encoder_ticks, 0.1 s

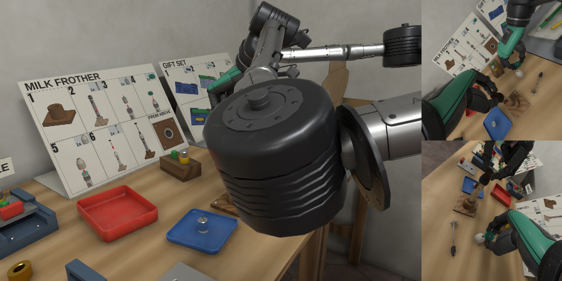R joints 83 34 -80 69 105 -60 -49, 600 -96 103, 1 0 -100, 26 97 0, 17, tips 15 29 124, 24 62 126, 6 62 125, -10 43 56, -22 41 51. L joints 75 32 -64 107 46 -84 50, 534 31 185, 0 0 -100, -96 26 0, 12, tips 15 -34 124, 24 -60 125, 6 -61 125, -10 -43 56, -22 -42 51. Torso joints 239. Base. Camera 196 570 383, 56 -75 -34, -81 -59 -2
2997,2437,1134,2835,3246,1362,1495,17,15,29,124,24,62,126,6,62,125,-10,43,56,-22,41,51,2898,2413,1321,3267,2571,1087,2614,12,15,-34,124,24,-60,125,6,-61,125,-10,-43,56,-22,-42,51,239,0,0,2048

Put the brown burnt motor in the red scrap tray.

2997,2437,1134,2835,3246,1362,1495,2,17,47,119,22,50,122,6,55,122,-10,44,55,-21,41,52,2901,2414,1324,3269,2574,1083,2613,0,18,-51,118,23,-52,123,6,-52,122,-10,-44,56,-21,-41,51,239,0,0,2048
